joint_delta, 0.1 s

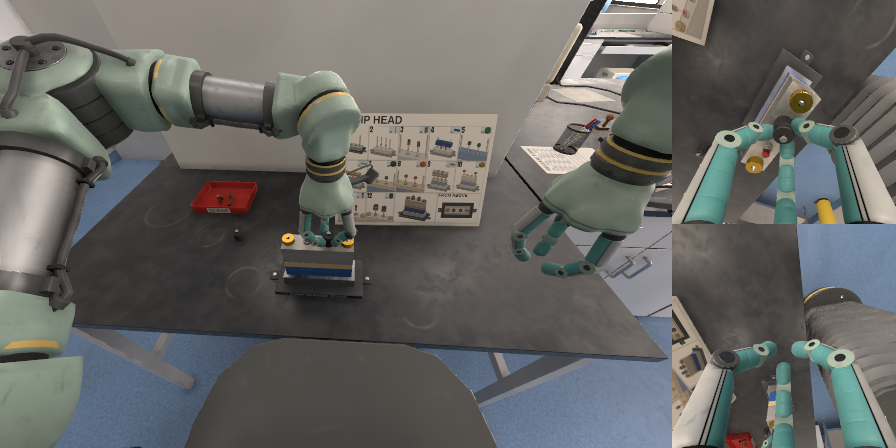R joints 111 62 -81 128 -114 133 60, 345 -289 1039, 0 0 -100, -77 64 0, 21, tips 0 -18 147, 16 10 146, -16 9 147. L joints 111 19 -100 108 -102 98 -63, 425 38 973, 0 1 -100, -48 -88 -1, 17, tips 0 17 146, 9 -15 145, -14 -4 145. Torso joints 295. Base. Head 3 45. Camera 106 4 1332, 70 4 -71, 5 -100 0

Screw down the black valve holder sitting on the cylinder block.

R500501500500500500499501i500500500m500500500 L516497482497522474118485t500490495i495522493m514497495 B500500500
